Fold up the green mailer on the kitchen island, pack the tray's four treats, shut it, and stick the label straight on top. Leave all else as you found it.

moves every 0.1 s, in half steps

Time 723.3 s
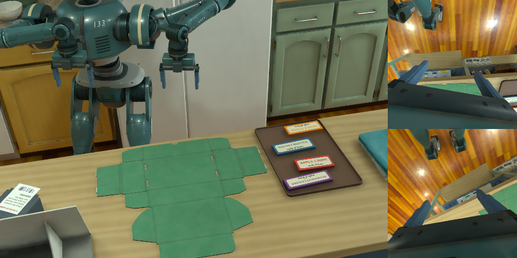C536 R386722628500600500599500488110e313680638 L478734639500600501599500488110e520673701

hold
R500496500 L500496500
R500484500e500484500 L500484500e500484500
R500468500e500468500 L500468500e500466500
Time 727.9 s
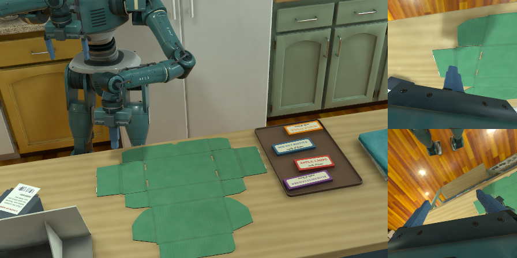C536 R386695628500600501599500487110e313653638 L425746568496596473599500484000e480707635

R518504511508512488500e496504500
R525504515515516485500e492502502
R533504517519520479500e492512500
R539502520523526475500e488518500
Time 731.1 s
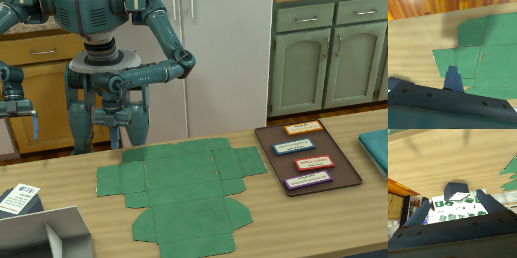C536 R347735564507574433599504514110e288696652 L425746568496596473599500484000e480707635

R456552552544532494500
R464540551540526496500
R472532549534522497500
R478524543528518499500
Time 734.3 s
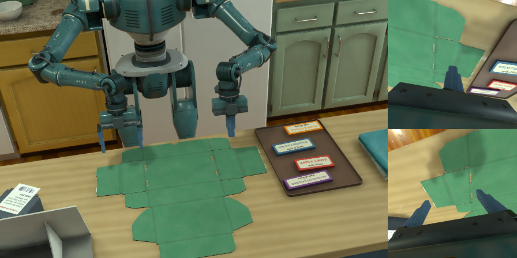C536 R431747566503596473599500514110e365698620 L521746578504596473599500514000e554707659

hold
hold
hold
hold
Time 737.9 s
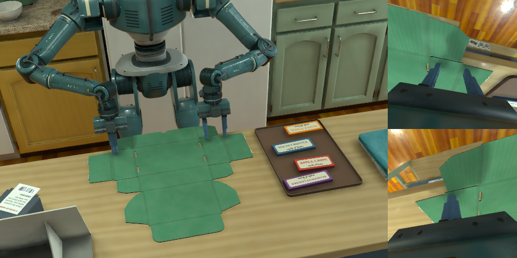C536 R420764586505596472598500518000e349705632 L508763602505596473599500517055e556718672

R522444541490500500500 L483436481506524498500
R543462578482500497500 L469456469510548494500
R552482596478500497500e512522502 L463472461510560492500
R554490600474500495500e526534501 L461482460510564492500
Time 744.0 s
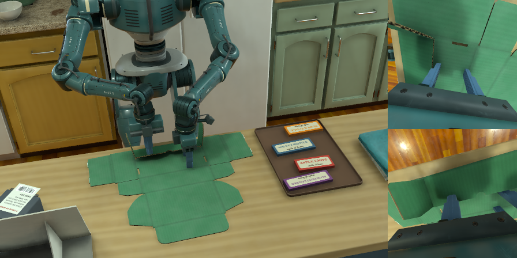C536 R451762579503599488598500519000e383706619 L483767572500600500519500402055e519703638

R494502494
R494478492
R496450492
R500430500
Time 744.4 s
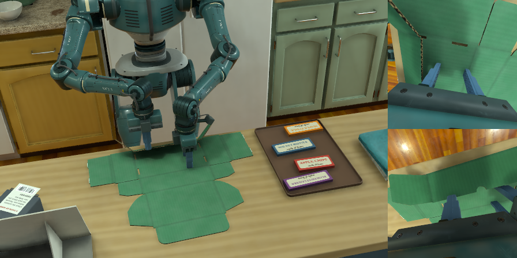C536 R450756578502599489598500519000e383704618 L483767572500600500519500402055e519703638

R497428518
R489436536 L502510502
R478454563e458490504 L504478506
R471470585e450498510 L508440512e536476497
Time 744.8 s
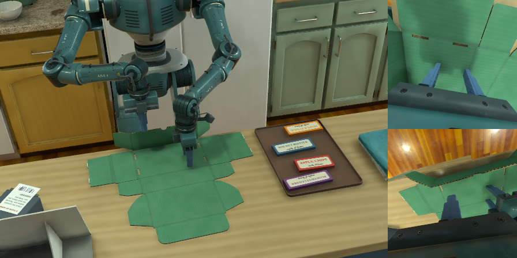C536 R447742588502599489598500518000e377700617 L483763573501600500519500402055e520703638

R464490597504500502500 L507400516498500502500
R460508597 L507388524498500506500
R463526577506500500500 L504416546493500520500
R468536557506500500500 L503446570489502532500
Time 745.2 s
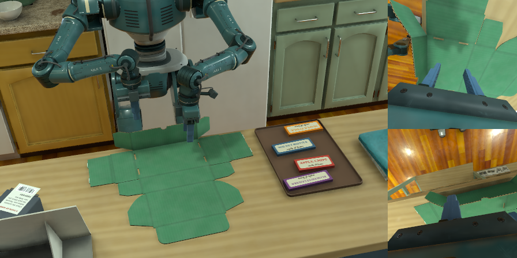C536 R439744606502600491598500518000e366703622 L484744581491599496518497402055e533698641

R469544537506500502500 L505468590484504541500
R461554517508500502500 L502480604480504549500
R458558500510500502500 L494502598480502547500
R462552491508500502500 L481528571487502538500
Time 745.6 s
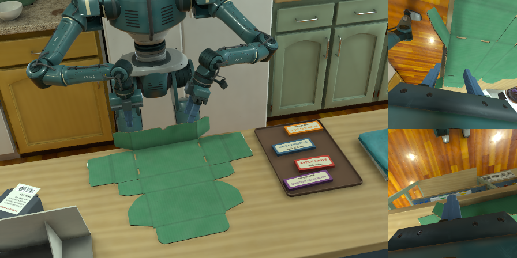C536 R431755608500600497598500518000e359707627 L484741601460590482519489402055e556708661

R472538489506500500500 L473550535495502524500
R480526491504500500500 L470562507502502512500
R490516494 L468564491506500504500
R496508498502500500500 L468558487510500502500
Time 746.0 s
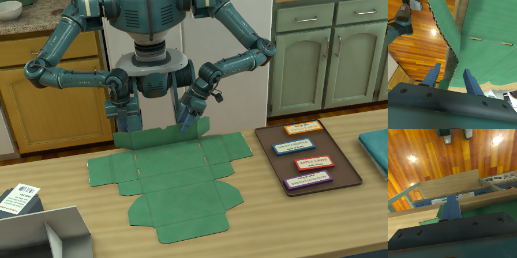C536 R427760607500600499598500518000e356708630 L477754602453587484519492402055e555716667

L476540491508500500500
L488518498504500500500
L498504500
hold
hold
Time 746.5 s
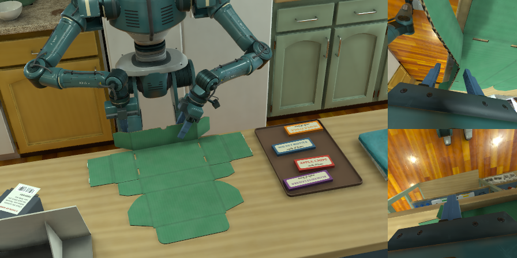C536 R427760607500600500598500518000e356708630 L475757601452587486519495402055e551718665

L500500500500500500460
L500500500500500500460
L500500500500500500460
L500500500500500500460
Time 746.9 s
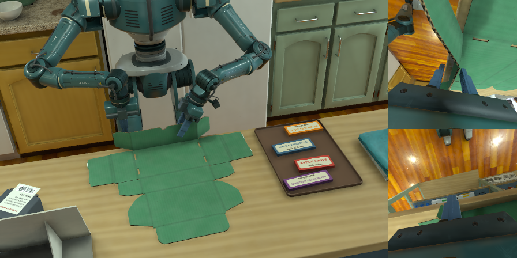C536 R427760607500600500598500518000e356708630 L475757601452587486519495402033e551718665

L500500500500500500463
hold
hold
hold
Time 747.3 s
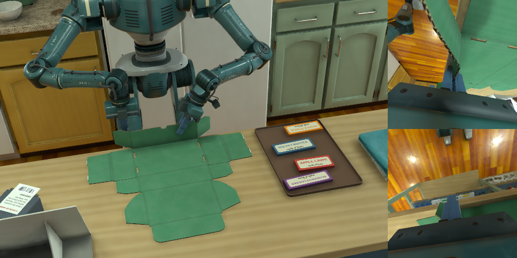C536 R427760607500600500598500518000e356708630 L475757601452587486519495402003e551718665

hold
hold
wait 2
R488498494 L500502502
R474496487 L498502504
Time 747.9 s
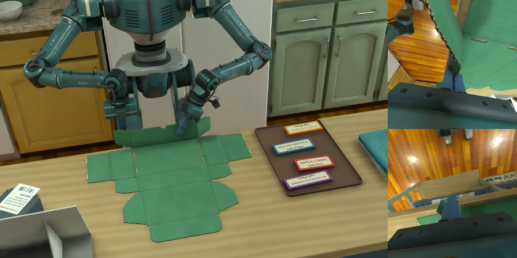C536 R427760606500600500598500519000e355708630 L475757601452587486519495402002e551718665

R467500475 L498502512
R467504465 L495502518
R479502463 L495502522
R491500464 L497502526
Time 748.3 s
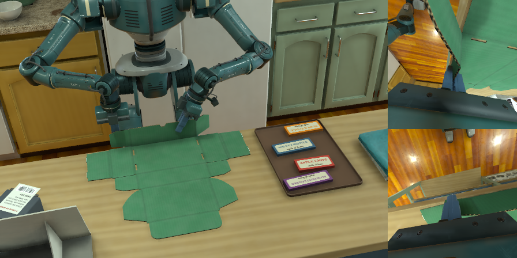C536 R420760600500600500598500518000e352706631 L474757604452587486519494402002e552718667

R503500470 L497502528
R515500475e519494483 L497504528e512496510
R531500479 L495504528
R545500486 L495504528
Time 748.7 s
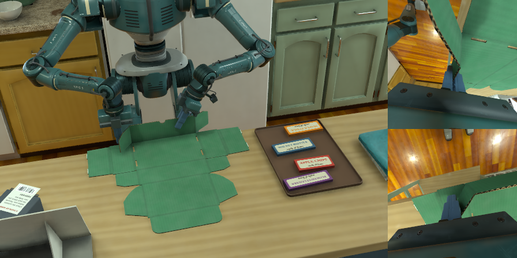C536 R425760594500600500598500518000e356705628 L473757610453587485520494402002e555718669

R552500496 L495504526502504500500
R556502506 L495502522
R553502514 L495502516
R547500518 L496502510
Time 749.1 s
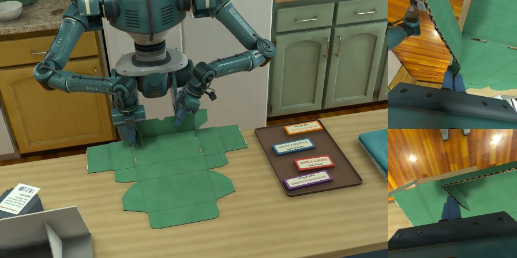C536 R436760595500600500598500518000e366707624 L472757614452587486519494402002e556718671

R539500522
R535500529500502500500
R531502539 L498502500
R526502543
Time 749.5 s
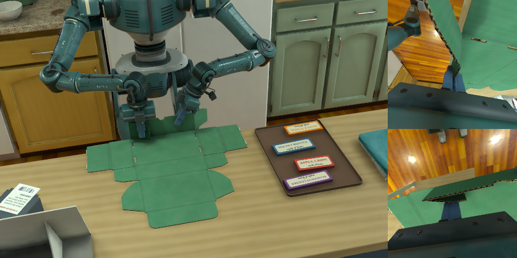C536 R443760603500600500598500518000e371709623 L472757615452587486518494402002e556718671

R517500533
R507500518
hold
R502496502
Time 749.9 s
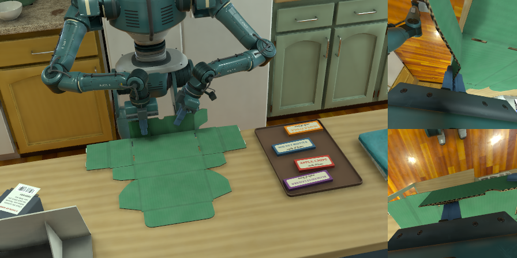C536 R445760606500600500599500517000e372711624 L472757615452587487517495402002e556718671

R501474484498498500500
R497448464496498498500
R490434442494500494500
R481434425494500490500 L500500498
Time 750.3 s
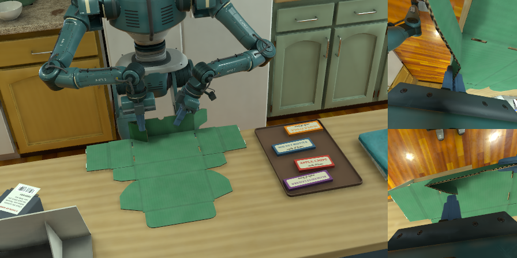C536 R444751599502600497598498518000e372706621 L472757615452587487518495402002e555718671

R461456418497500480500e456470502 L502492498502500500500
R443482416501500470500e435482518 L502480498506500500500
R431502415501500466500 L500468498508500500500
R429510413501500464500 L500460498508500502500
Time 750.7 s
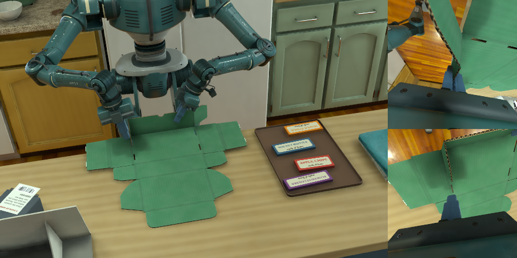C536 R433746580521598497596480518000e360702624 L472754615452587490518499402002e555717669

R433512413501498466500 L500458498510500502500
R439512420501498468500 L500462496510500502500
R462508448501500480500 L500478496
L500492500502500500500
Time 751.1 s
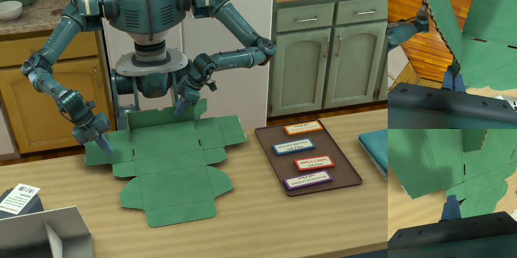C536 R421748564542591499589458518000e356703627 L472746614451587495518505402002e555714666

L500498502
R502500502498500500500
hold
hold
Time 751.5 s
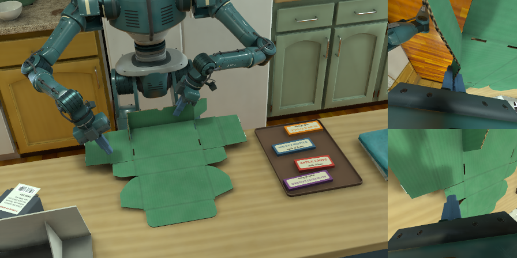C536 R421748564543590498589458518000e356703627 L472746614451587495518505402002e555714666

R479514469502500488500 L500488498504500502500
R458530444503500476500 L502476498506500502500
R466554457501500480500 L502476496506500500500
R489570484500500490500 L500484498504500500500
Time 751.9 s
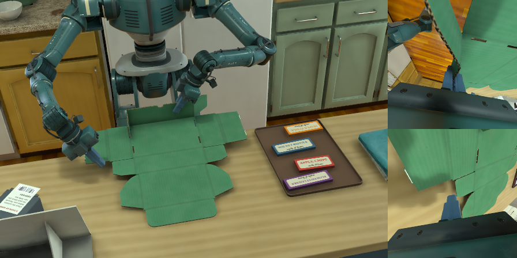C536 R416756556553585500583447518000e359705627 L472742614450587499518509402002e555713664

R504568498 L500492498
R508558502
R520538503
R536516505
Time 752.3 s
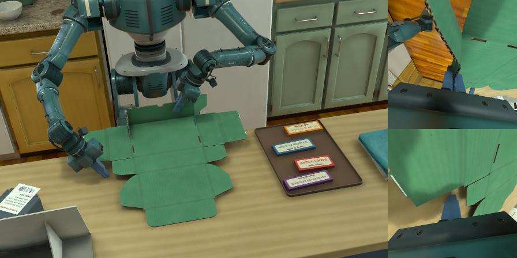C536 R419766557554584500583447518000e363710627 L472741613450587499518509402002e554713663

R538498507
R530492509
R518480505
R508472502500500502500
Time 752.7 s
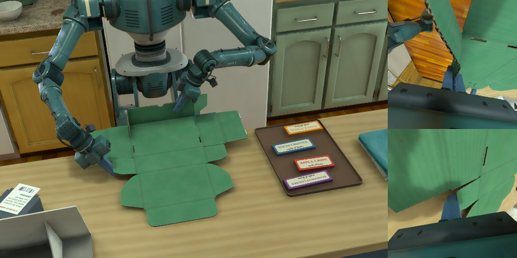C536 R424764558554584500583447517000e364711627 L473742614450587499518510402002e554713664

R510468502 L498502500
R516466505500498502500e494484494 L498506498
R520470505500500502500 L498518498494500502500
R522478505498500504500 L496530498490500500500
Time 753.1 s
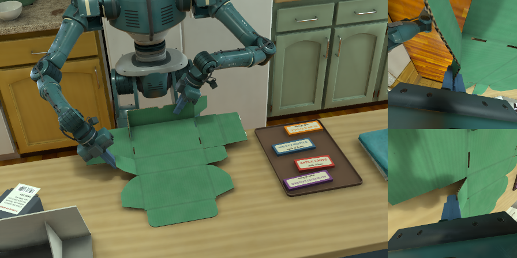C536 R427758559552586499584449517000e363708626 L473744613450587497518507402002e554713664

R528484505498500512500 L496542502488500500500
R532488507497500522500 L496548506486500497500
R534492509495500530500 L498548508488502498500
R534494509495502534500 L498542506490502498500
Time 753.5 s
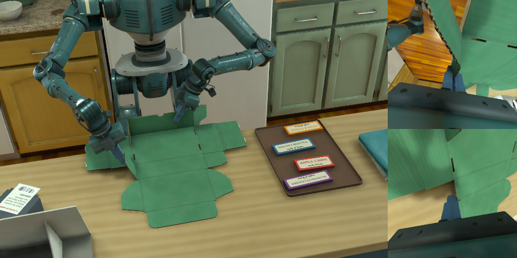C536 R433755560539592497591462519000e367705623 L472753614452587490519499402002e555717669

R534496505495502536500 L500530504494502498500
R538494505495502536500 L502518502496502498500
R540494506495502528500
R540500508495502520500
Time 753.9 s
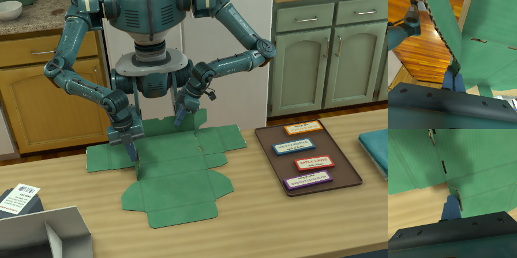C536 R441754562513599492598488518000e378702618 L472757615452587486518495402002e555719671

R540510508497500516500
R540520508497500516500
R538526505498500512500 L500502500
R530532505498500508500
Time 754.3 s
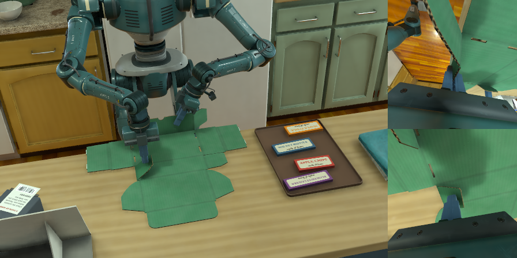C536 R449759563503599490598499518000e389701616 L472757615452587486518495402002e555719671

R520536503500500504500
R512534500
R508524500
R504514500
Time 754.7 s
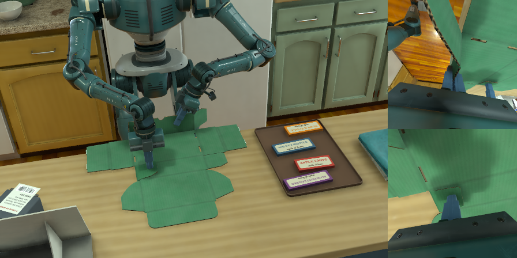C536 R452765564502599490598500518000e393704617 L472757615452587486518495402002e555719671

R502506500
hold
hold
R498468504500500500540e486484493 L500504500500500500518
R498430510500500500540e476470487
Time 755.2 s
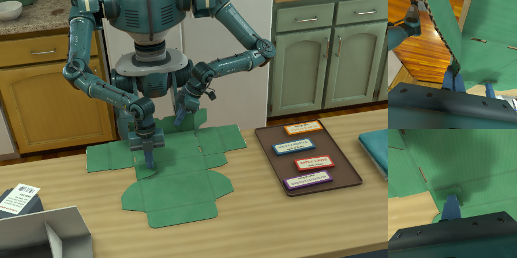C536 R452763564502599490598500518000e393703617 L472757615452587486518495402005e555719671

R497396516498496500540e469460485
R499388524498490498534e466460489
R495414536494472494500
R488458546490454490500 L502494500
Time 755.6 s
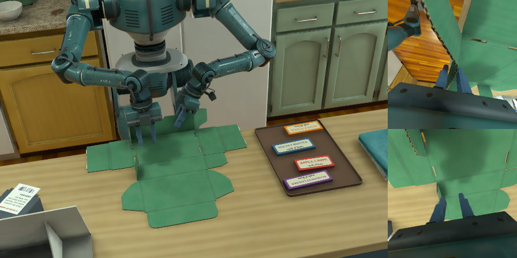C536 R451742569505599487596499528036e385695614 L472758615452587486518495402020e555719671

R484488549490446488500 L514470505
R484498549490444488500 L530440509
R486502551488444488500 L537430515504490498500
R486502555488444490500 L537436519508478494500
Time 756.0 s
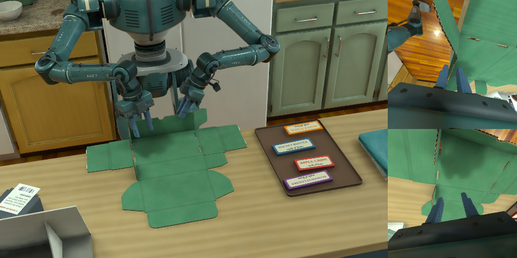C536 R448740580520597484577495564043e369698619 L477748617453587486521495402020e560714672

R484500557488444490500 L525462521514464493500
R484498555490444488500 L511488522518456491500
R484498555490444488500 L503500524518450489500
R484500553488446488500e445498532 L501502524518450489500
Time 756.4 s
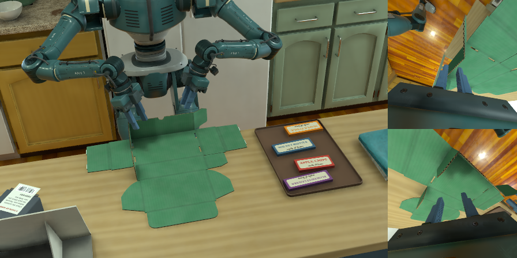C536 R445740592534593488543496590043e356700625 L481743621464592483550504413020e561712672

R484500553488446488500e447494532 L503502522518450489500
R482500555490444488500 L505500522518450489500
R484498557488444488500 L503498526520450489500
R488504556488448490500 L503500528520450489500
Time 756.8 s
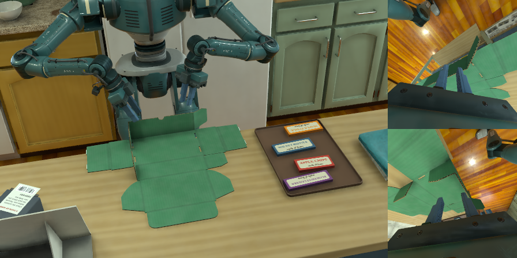C536 R441740604546588496504502600043e345699632 L482743627478596486579509439020e557714669

R502526544492460492500 L503506526518448489500e481504479
R521548529496474496500 L507514522516448489500e491492482
R533560515498488498500 L517532517516448489500e498498496
R538562505500496498500 L528548511514448491500
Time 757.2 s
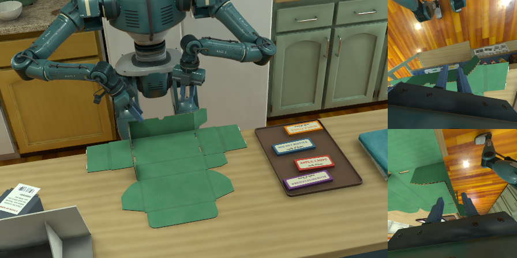C536 R443746611550586503483507598043e346703634 L483745631489599491595508469020e555714666

R532558501502500500500 L534556509512448490500
R526548499502500502500 L534556507512450490500
R516528499502500500500 L528546507510458492500
L522534505508470494500
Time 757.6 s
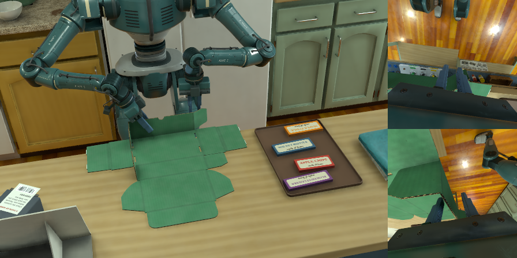C536 R450758611550586505482505598043e351709633 L491758633498600499599502511020e555718671

L512518502504484496500
hold
hold
hold
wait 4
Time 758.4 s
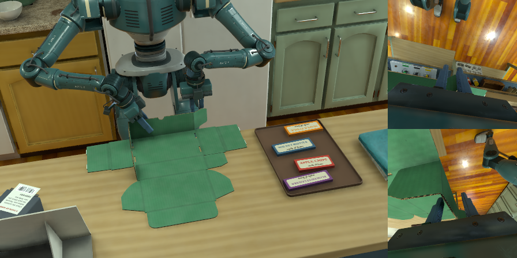C536 R450758611550586504482505598043e351709633 L492760633500600501598500518020e555719672

R500500500500500500460 L498498500500500500480
R500500500500500500460
R500500500500500500460 L500500500
hold
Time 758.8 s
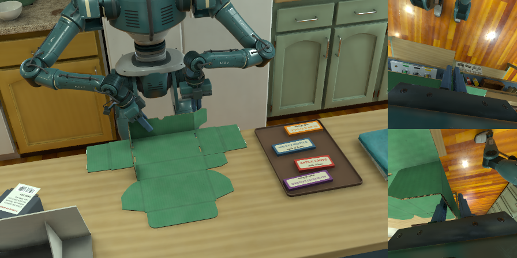C536 R450758611550586504482505598022e351709633 L492760633500600501598500518002e555719671

hold
hold
hold
hold
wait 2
